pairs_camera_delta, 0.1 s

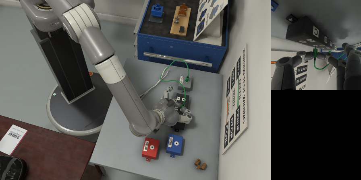R 206 74 1044, 65 -17 74, -66 -61 45, 7, tips 0 -18 158, 30 93 177, 0 12 160, -30 94 177. Base. Camera 976, -2 -55 -83

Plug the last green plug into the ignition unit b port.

position x=+0 y=+1 z=+1 rotation rx=+0.0 ry=+0.0 rz=+0.1 grip=-7 thumb thumb_x=+0 thumb_y=+12 thumb_z=-8 index index_x=+0 index_y=+0 index_z=+0 middle middle_x=+0 middle_y=-19 middle_z=-12 ring ring_x=+0 ring_y=+0 ring_z=+0 | base forward=+0 left=+0 turn_left=+0.0
